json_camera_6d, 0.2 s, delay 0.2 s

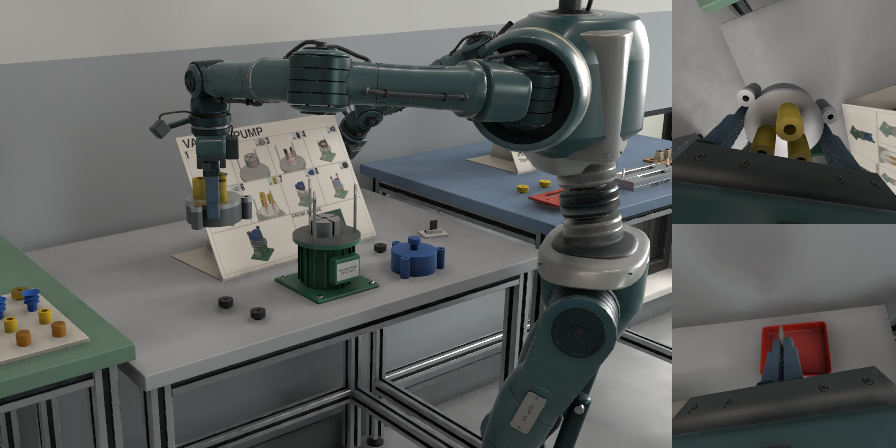R -33 -146 2239, -53 57 63, 69 -14 71, 3. L -207 -36 1520, 0 95 31, -12 -31 94, 93. Base. Camera 655, 0 -95 -31
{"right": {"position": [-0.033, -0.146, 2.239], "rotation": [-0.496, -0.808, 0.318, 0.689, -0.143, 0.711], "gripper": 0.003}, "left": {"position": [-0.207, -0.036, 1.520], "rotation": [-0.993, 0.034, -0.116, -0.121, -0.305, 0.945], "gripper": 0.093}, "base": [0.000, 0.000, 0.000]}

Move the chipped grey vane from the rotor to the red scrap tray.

{"right": {"position": [-0.034, -0.112, 2.249], "rotation": [-0.479, -0.828, 0.292, 0.683, -0.142, 0.716], "gripper": 0.000}, "left": {"position": [-0.207, -0.039, 1.519], "rotation": [-0.993, 0.033, -0.116, -0.121, -0.305, 0.945], "gripper": 0.083}, "base": [0.000, 0.000, 0.000]}
